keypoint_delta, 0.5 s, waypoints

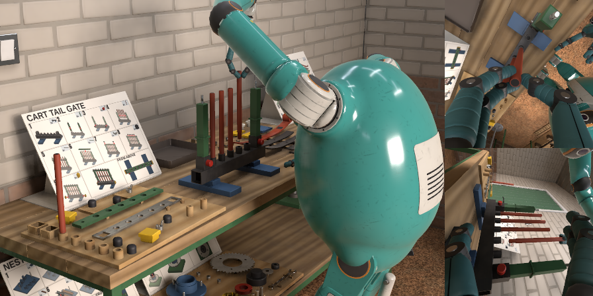R 232 561 1999, -75 -21 -62, 28 -96 -2, 126, tips 0 -75 146, 12 74 147, -12 74 147. L 56 334 2011, -5 100 1, 99 5 -9, 1, tips 0 10 144, 12 -12 146, -12 -6 145. Base. Camera 1523, 0 28 96, 100 1 0

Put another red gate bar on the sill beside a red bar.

R500500500t500500500i500500500m500500500 L501508501494499499503499499t500483491i500520490m500507497
